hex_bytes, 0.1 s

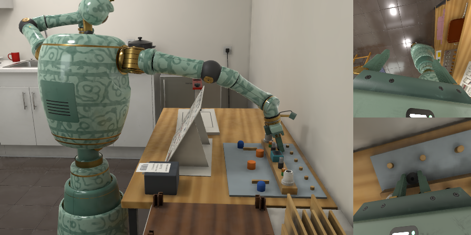R 444 585 1485, 30 95 -3, -8 0 -100, 28. L -505 240 2053, 0 100 0, 89 0 -45, 110. Base. Camera 609, 0 28 96, 100 2 0

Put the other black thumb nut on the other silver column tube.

80C8017CB800800800FFE800800800800800800000800800800
